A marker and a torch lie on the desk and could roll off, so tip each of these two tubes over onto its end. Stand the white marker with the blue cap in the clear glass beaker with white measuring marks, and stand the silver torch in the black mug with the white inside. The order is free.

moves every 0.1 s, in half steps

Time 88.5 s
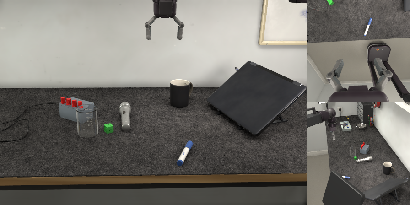C522 R507558509500600500600500503070e523509491

hold
R504500501502502500500
R510500500506508499500
R519498497512512498500
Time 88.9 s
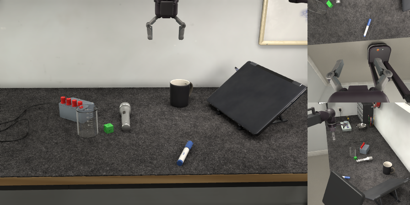C522 R508558509500600503600500499070e524509490

R525498496516516498500
R527496496519520497500
R529496496521522497500
R531494497521522497500
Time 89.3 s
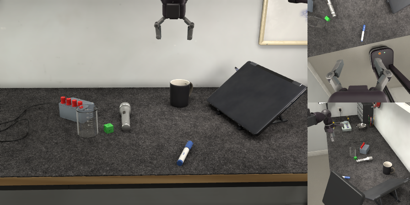C522 R514557509504599517599499484070e528509483

R531492497521522497500
R529492496519520497500
R525492496517518497500
R518492499514514498500
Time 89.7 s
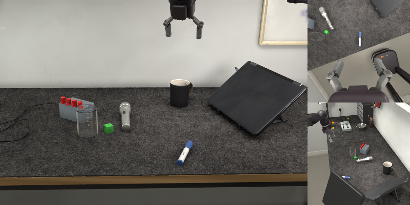C522 R520556508509595529595500470070e532509476

R512494498510510500500
R508496499
hold
R500500500500500498500
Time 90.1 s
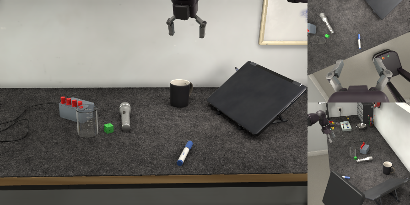C522 R521555508510594532594501467070e533509474

hold
hold
R500502500
R500508502
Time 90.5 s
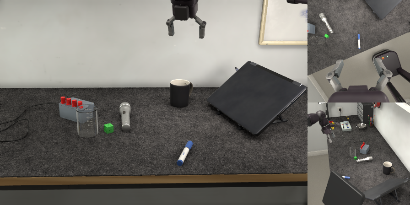C522 R521556508511594532594500467070e533509474

R500516502e502516500
R500524500e502524498
R500532500e502532498
R500540500e502538498
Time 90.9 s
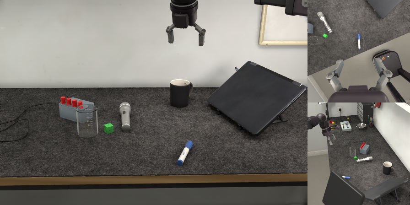C522 R521562508511594532594500467070e533514474

R500546500e502542500
R500552500e502544502
R500556500e504544503
R500556500502500500500e502544502
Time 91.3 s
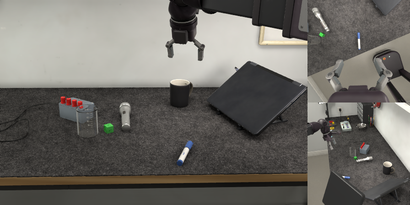C522 R521572508510595531594500467070e533524474

R500556500e502544500
R500556500e502544500
R500556500e500544502
R500556500e500544500
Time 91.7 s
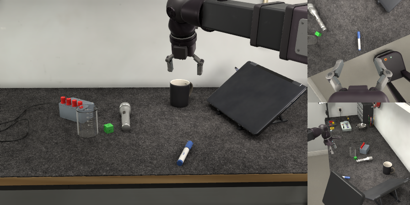C522 R521582508510595531594501467070e533534474

R500556500e500544500
R500556500e500544500
R500556500e500544500
R500556500e500544502
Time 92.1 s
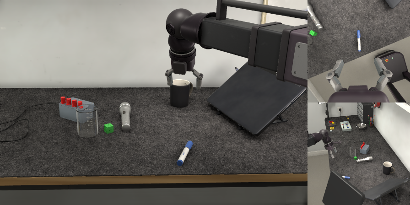C522 R521592508510595531594501467070e533544474

R500556500e500544502
R500556500e500544502
R500556500e500544502
R500556500e500544502
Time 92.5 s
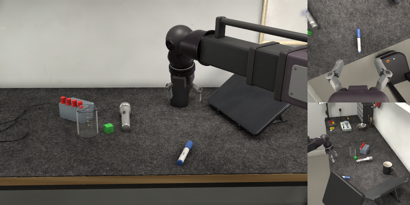C522 R521602508510595531594501467070e533554474

R500556500e500544502
R500554500e500544500
R500556500e500544502
R500554500e500544502
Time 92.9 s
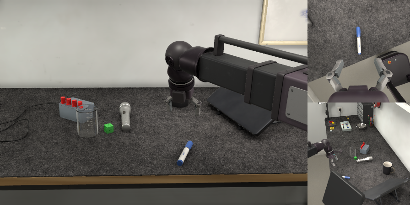C522 R521612508510595531594501467070e533564474

R500554500e500544502
R500556500e500544502
R500556500e500544502
R500554500e500544502
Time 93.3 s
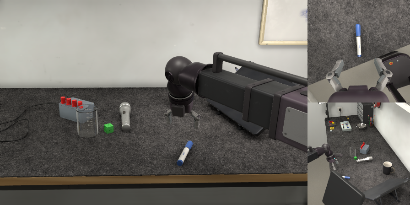C522 R521622508510595531594501467070e533574474

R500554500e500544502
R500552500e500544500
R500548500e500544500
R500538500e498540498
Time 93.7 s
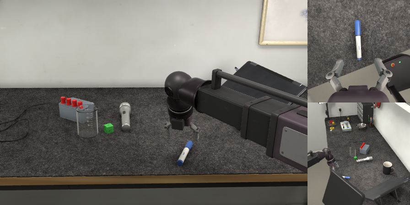C522 R521632508510594532594501467070e533584474

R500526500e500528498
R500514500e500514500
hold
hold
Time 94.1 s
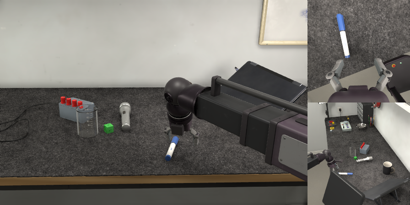C522 R521634508511594532594501467070e533588474

hold
hold
R488500510500496500500
R477500519500492500500
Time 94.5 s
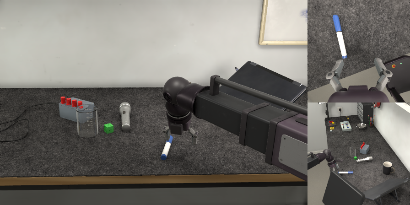C522 R519634509510594532595501469070e532588474

R465502527500490500500
R459500530500488500500
R463500527500490500500
R477500521500494500500
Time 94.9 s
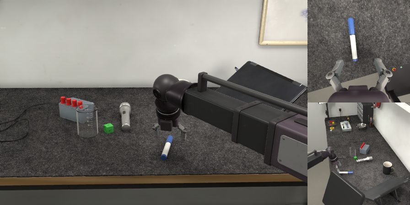C522 R512634515508594533597500476070e526588480

R488500510500496500500
R495500503
hold
hold
R500504500
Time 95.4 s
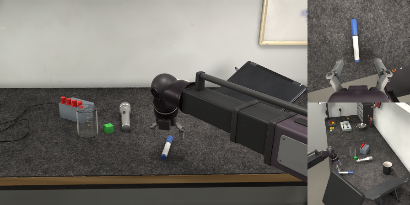C522 R511634516507594533597500477070e525588481

R500518500e500518502
R500534500e500534502
R500548502e499542504
R500552502e499544504
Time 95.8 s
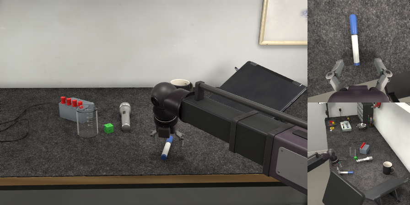C522 R511642516507594533597500477070e525594482

R500548500e500544502
R500538500e500540498
R500520500e500522498
hold
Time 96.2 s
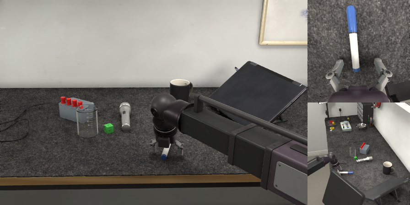C522 R511649516507594533597500477070e525602482

hold
hold
hold
R493500495500498500500
R485500490500496500460
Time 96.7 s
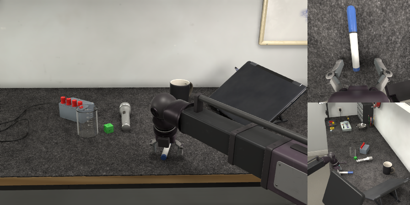C522 R510648515507594533598500478070e524602481

R487500492500496500460
R496500497500498500460
R500500500500500500460
R500500500500500500460
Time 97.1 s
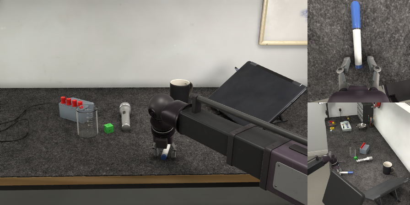C522 R509648514507594533598500479035e523602480

R500500500500500500464
hold
hold
hold
hold
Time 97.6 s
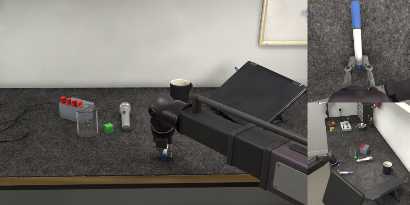C522 R509648514507594533598500479016e523602480

R500496502
R500486502e500486502
R500470500e500470500
R500454500e498460498
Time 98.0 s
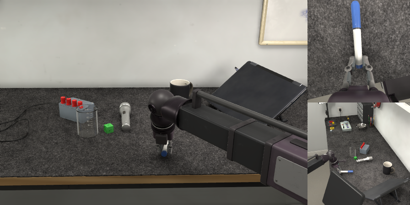C522 R509644514507594533598500479016e523599480

R500442500e499456496
R500442500e499456496
R500444500e500456498
R500444500e500456498
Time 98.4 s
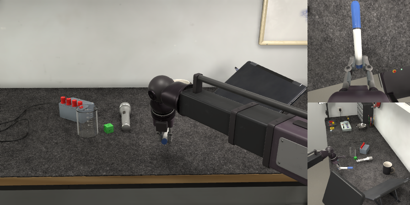C522 R509634515507594535598500479016e523589480

R500444500e500456500
R500446500e500456500
R500452500e500456502
R500466500e501464504
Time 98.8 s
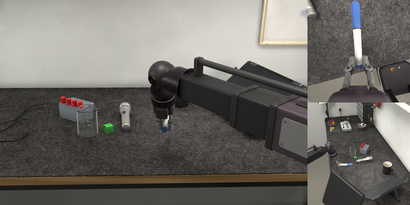C522 R509624514507594534598500479016e523579480

hold
hold
hold
hold
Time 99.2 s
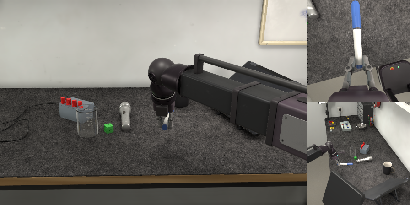C522 R509623514507594533598500479016e523577480

R491504507491504505500
R478510513482508511500
R466512521475512518500
R460510524468516521500
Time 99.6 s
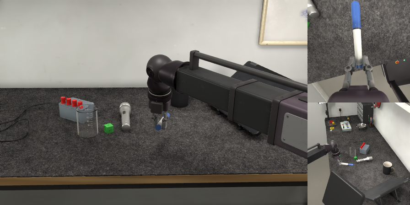C522 R503625518499598519596507472016e521577488

R456506525464518525500
R453502527461518526500
R453494529461518526500
R451488529461518528500
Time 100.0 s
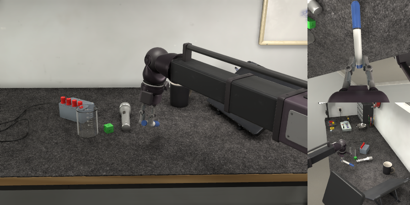C522 R493624524481598492589514456016e518577506

R451482529461518528500
R453476527461518526500
R453468527460518526500
R453462527461518526500
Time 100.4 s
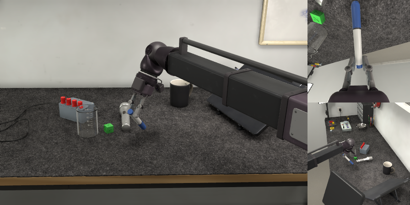C522 R482618531459586469579515440016e517577523

R451458529461518526500
R451452529461518526500
R453446529461520526500
R453442529461520528500
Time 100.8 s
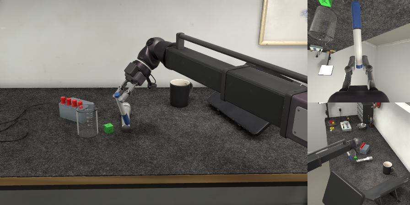C522 R472607537439564454566510426016e516577537

R449438529461518528500
R444438532461518526500
R435442541466516523500
R428452546473514518500
